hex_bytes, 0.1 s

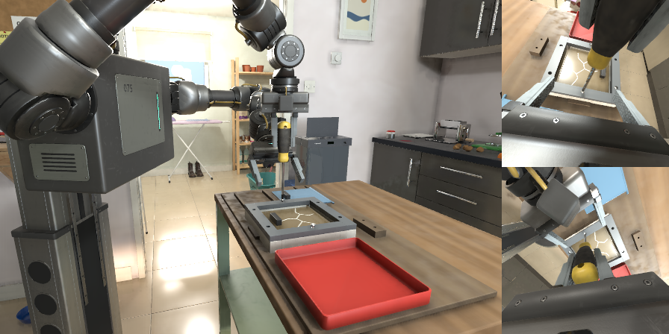R 82 108 720, 1 100 0, 100 -1 -1, 32. L 78 210 742, 23 61 -75, -96 0 -29, 110. Base. Camera 1216, 0 23 97, 100 0 0

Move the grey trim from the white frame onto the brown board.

8087F97FA7FE80CAC4FF6800800800800800800011800800800
